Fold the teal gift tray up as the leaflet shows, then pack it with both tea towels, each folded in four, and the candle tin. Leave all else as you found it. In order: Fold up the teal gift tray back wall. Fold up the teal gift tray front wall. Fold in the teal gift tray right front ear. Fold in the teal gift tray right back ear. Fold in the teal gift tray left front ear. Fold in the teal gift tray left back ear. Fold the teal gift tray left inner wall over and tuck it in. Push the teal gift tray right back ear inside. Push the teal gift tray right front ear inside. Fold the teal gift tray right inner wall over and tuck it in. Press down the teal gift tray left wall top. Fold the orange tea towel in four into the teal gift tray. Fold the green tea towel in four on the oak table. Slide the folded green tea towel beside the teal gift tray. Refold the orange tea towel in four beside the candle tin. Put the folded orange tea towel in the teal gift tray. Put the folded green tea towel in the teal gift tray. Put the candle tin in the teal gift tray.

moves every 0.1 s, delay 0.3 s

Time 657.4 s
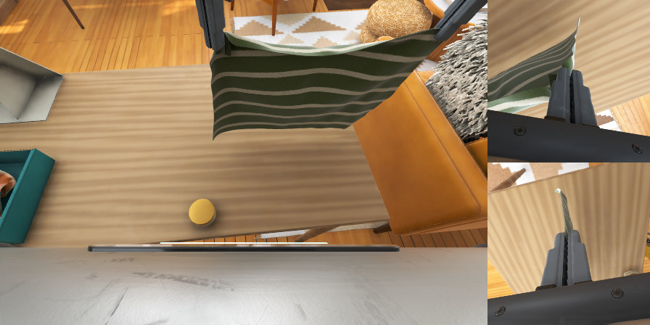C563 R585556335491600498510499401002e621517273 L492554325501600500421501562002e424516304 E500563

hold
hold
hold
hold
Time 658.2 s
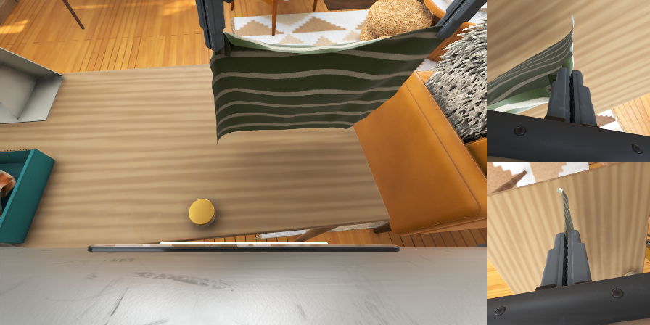C563 R585556335492600498511499401002e621516273 L491554325500600500422501562002e424516304 E500563

hold
L500500500500501500500
hold
hold
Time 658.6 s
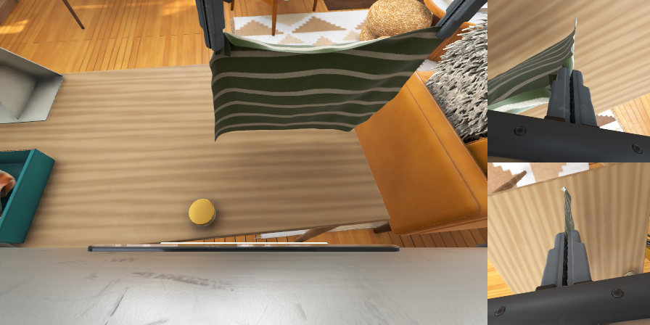C563 R585556335492600498511499401002e621516273 L491554325500600500422501562002e424516304 E500563

hold
hold
hold
hold
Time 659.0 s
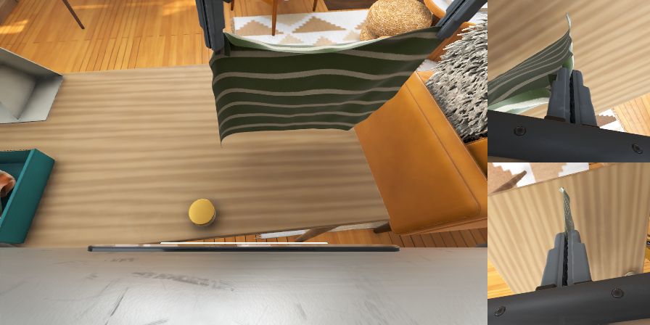C563 R585556335492600498511499401002e621516273 L491554325500600500422501563002e424516304 E500563

hold
hold
hold
hold
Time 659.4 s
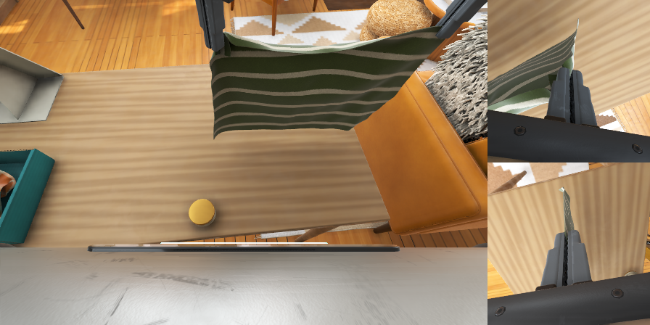C563 R585556335492600498511499401002e621516273 L491554325500600500422501563002e424516304 E500563

hold
hold
E496500
E479498
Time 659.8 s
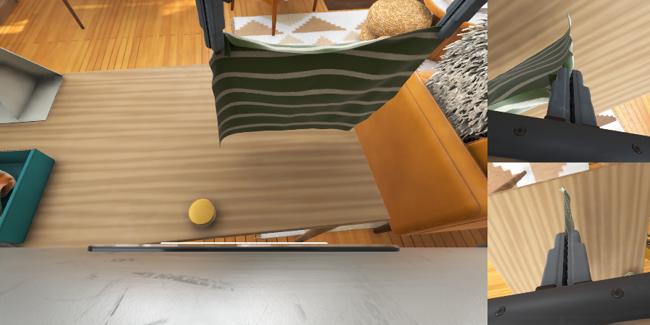C563 R585556335492600498511499401002e621516273 L491554325500600500422501563002e424516304 E500563

E452496
E420494
E390492
E366491
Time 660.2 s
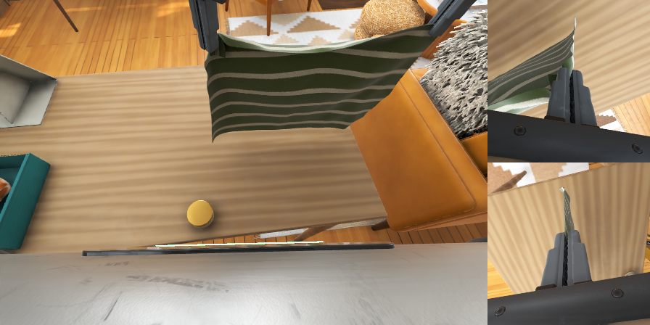C563 R580556339492600497515499401002e619516279 L487554325500600500420501559002e421516301 E497563

E351489
R501500500 E345489
E350489
E364490
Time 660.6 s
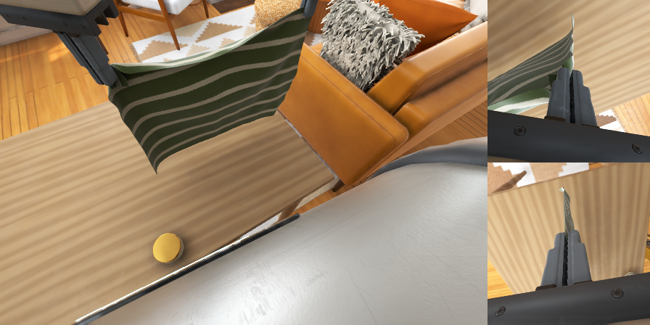C561 R522556362494600494559499419002e584517326 L446555307501600500401501516002e399517255 E470561

E387492
E417494
E450497
hold
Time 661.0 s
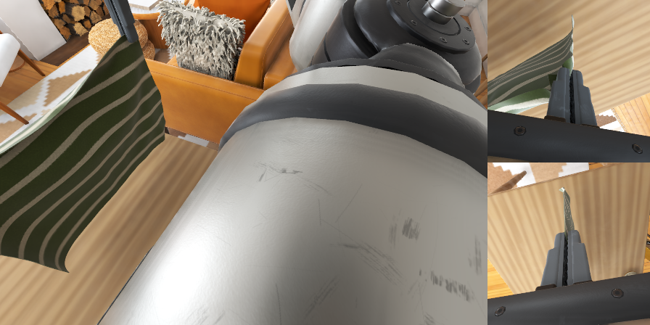C558 R441557347499600492595499470002e512518355 L412556257500600500411501454002e405518187 E434558

hold
hold
hold
hold
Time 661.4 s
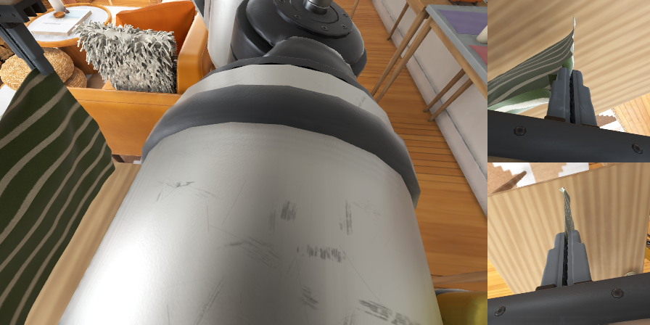C557 R416558330501600492600499492002e483518354 L408556236500600500424501435002e417518166 E421557

hold
E502500
E517499
E543498
E577496
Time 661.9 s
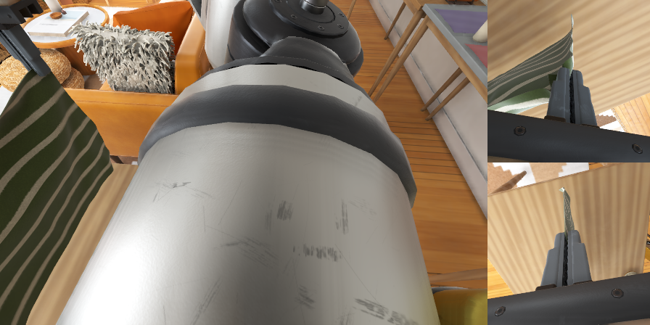C557 R415558329501600492600499492002e483518354 L408556236500600500424501435002e417518166 E420557

E607495
E630494
E641493
E640493
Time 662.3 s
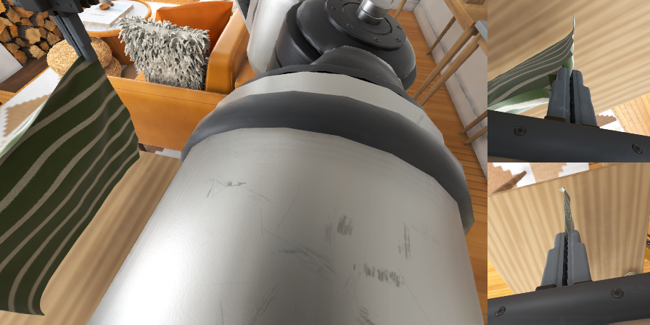C557 R438558345499600492596499472002e508518355 L411556255500600500412501452002e406518185 E432557

E625494
E599495
E564497
hold
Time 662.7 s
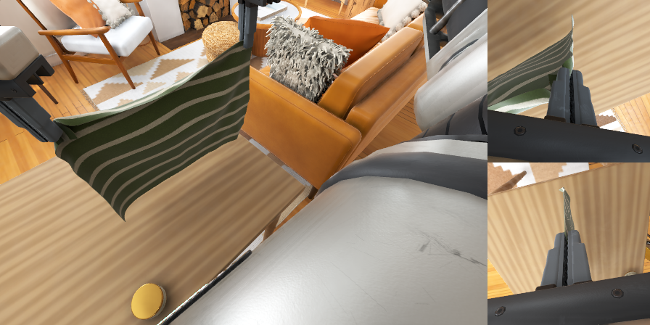C555 R513558361494600494564499423002e578519330 L441557301501600500400501509002e397519246 E466555

hold
hold
hold
hold
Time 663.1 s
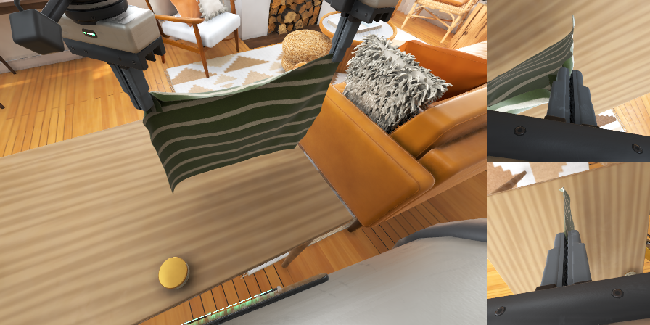C554 R550559353493600495540499408002e603519305 L464557315501600500407501537002e406519275 E482554

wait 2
B495500500
B484500500
R500499498501500500500 B470500500
B457500500
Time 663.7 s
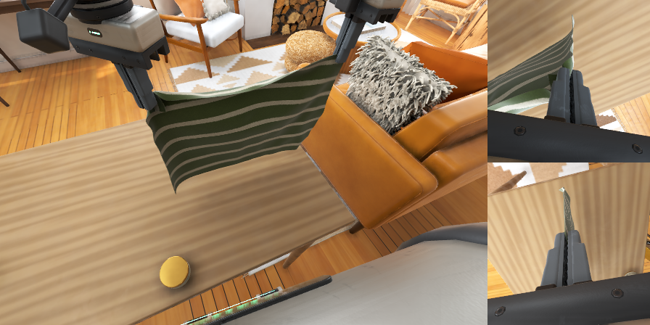C554 R551559352493600495539499408002e603519304 L464557316501600500407501537002e406519276 E483554

B447500500
B441500500
B440500500
R500500500 B442500500
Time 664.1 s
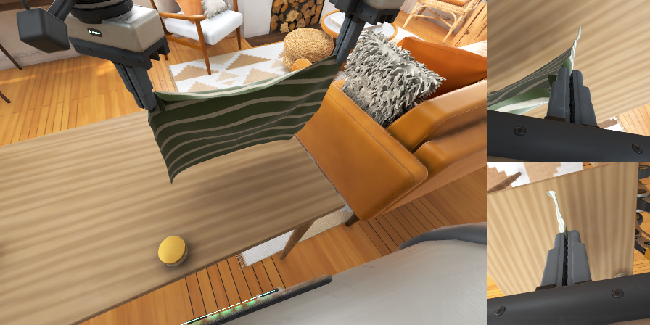C554 R551559352493600496539499408002e603519306 L464557316501600500407501537002e406519278 E483554

B448500500
B457500500
L500501501 B469500500
B482500500
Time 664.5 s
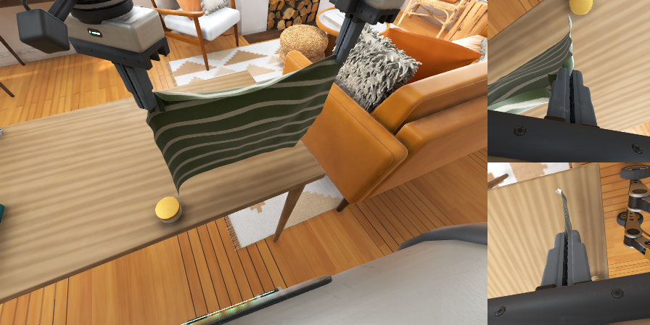C554 R551559352493600496539499408002e603519307 L464557316500600500407500537002e405519279 E483554

hold
hold
hold
hold
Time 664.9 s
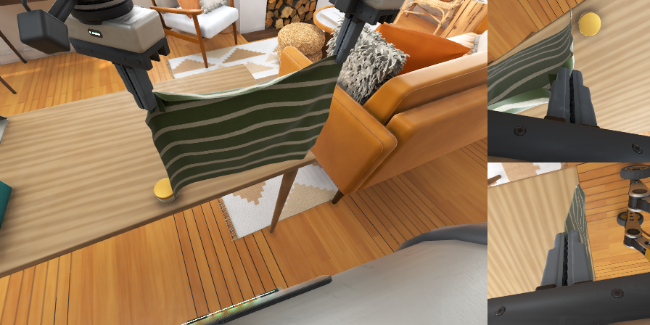C554 R551559353493600496539500408002e603519304 L464557316500600500407500537002e406519276 E483554

hold
hold
hold
hold
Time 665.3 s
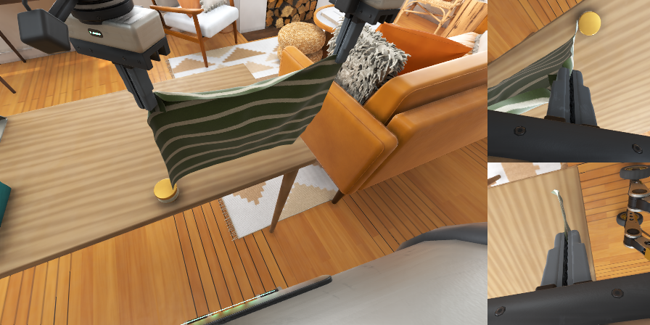C554 R551559352493600496539499408002e603519304 L464557316501600500407501537002e406519276 E483554

hold
hold
hold
hold
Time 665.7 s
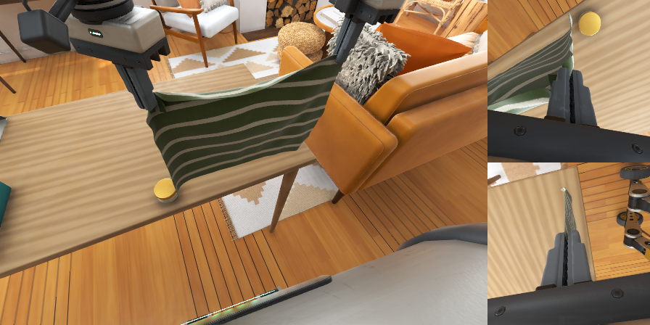C554 R551559352493600496539499408002e603519304 L464557316501600500407501537002e406519276 E483554

hold
hold
hold
hold
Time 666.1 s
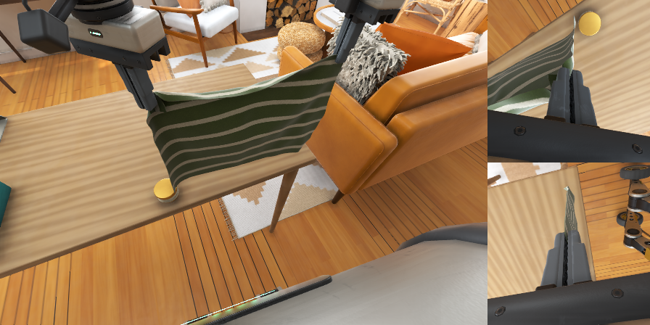C554 R551559352493600496539499408002e603519304 L464557316501600500407501537002e406519276 E483554

hold
hold
hold
hold
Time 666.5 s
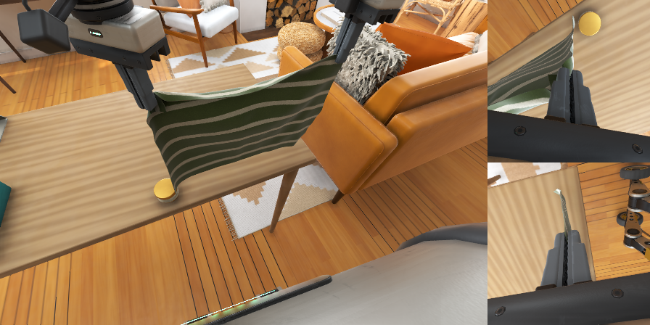C554 R551559352493600496539499408002e603519304 L464557316501600500407501537002e406519276 E483554

hold
hold
hold
hold
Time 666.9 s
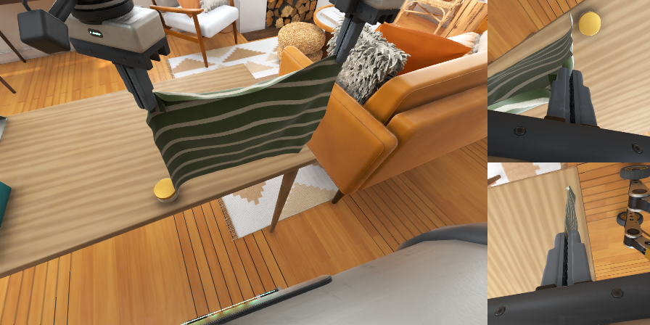C554 R551559352493600496539499408002e603519304 L464557316501600500407501537002e406519276 E483554

hold
hold
hold
hold
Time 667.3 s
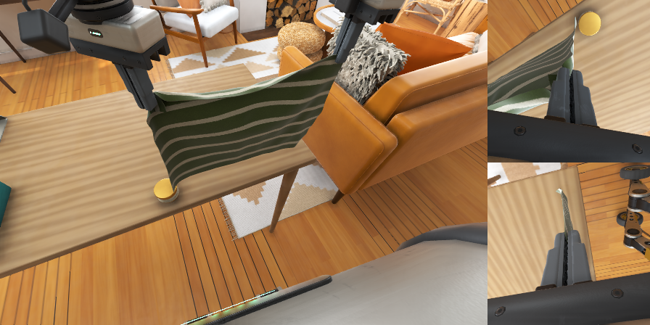C554 R551559352493600496539499408002e603519304 L464557316501600500407501537002e406519276 E483554

hold
hold
hold
hold
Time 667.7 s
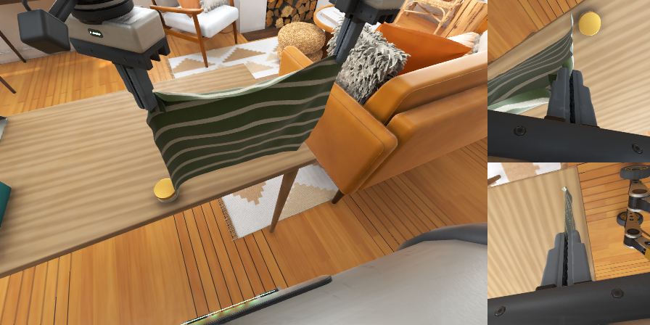C554 R551559352493600496539499408002e603519304 L464557316501600500407501537002e406519276 E483554

hold
hold
hold
hold
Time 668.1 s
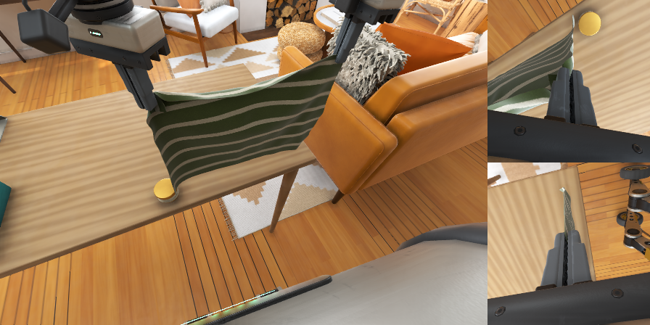C554 R551559352493600496539499408002e603519304 L464557316501600500407501537002e406519276 E483554

R505500496 L504501496
R510500493501500499500 L509502491
R513499491501500498500 L511503489e501495500
R513499491 L510503489e501490499
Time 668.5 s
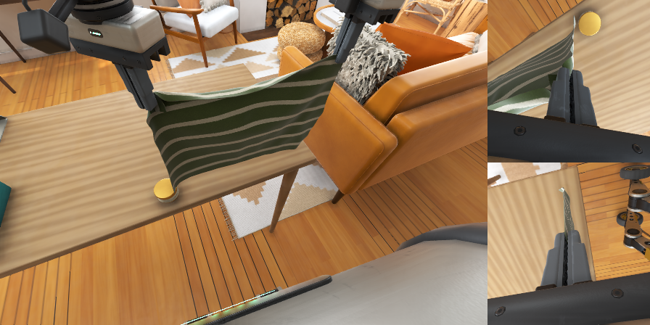C554 R551559352493600496539499408002e604519304 L465557315501600500407501537002e407519276 E483554

R512500492501500499500 L509503490e502492500
R511500492501500499500 L510504490e502498501
R512500492501500498500 L510503490e504498502
R512501492 L510504490e505500503
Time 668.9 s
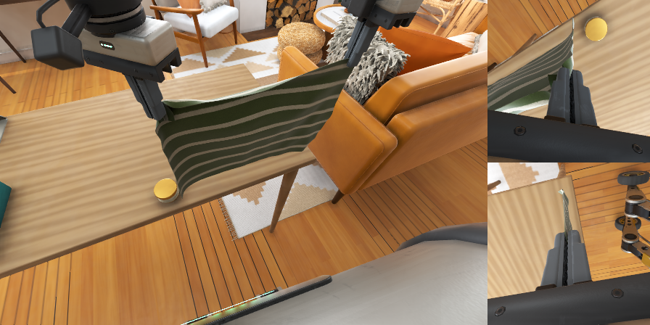C554 R556559348495600497539499408002e608520300 L469559311500600500407500537002e407517276 E483554

R511505493500500499500 L509507491
R509509493500500499500 L508511492
R508512493 L507513493
R508511494501500499500 L506513493
